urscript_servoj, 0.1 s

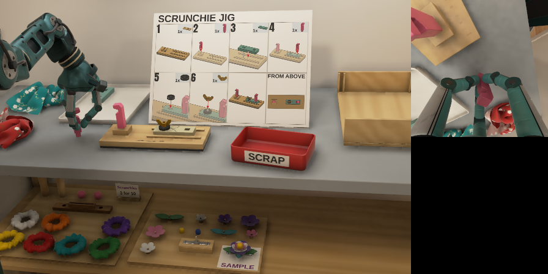R joints -9 7 90 -29 -84 -116, 434 25 47, -10 11 -99, -57 81 15, 9, tips 0 -9 150, 13 7 150, -13 8 150. Torso joints 808. Camera -575 -635 541, 86 28 -43, 28 -96 -6
servoj([-0.1648, 0.1219, 1.5740, -0.4981, -1.4583, -2.0331])
rq_move(239)
set_thumb([0.000, -0.009, 0.150])
set_index([0.013, 0.007, 0.150])
set_middle([-0.013, 0.008, 0.150])
set_torso([0.808])

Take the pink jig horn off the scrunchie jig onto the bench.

servoj([-0.1704, 0.1204, 1.5707, -0.5063, -1.4511, -2.0339])
rq_move(255)
set_thumb([-0.001, -0.006, 0.149])
set_index([-0.010, 0.004, 0.138])
set_middle([0.009, 0.001, 0.136])
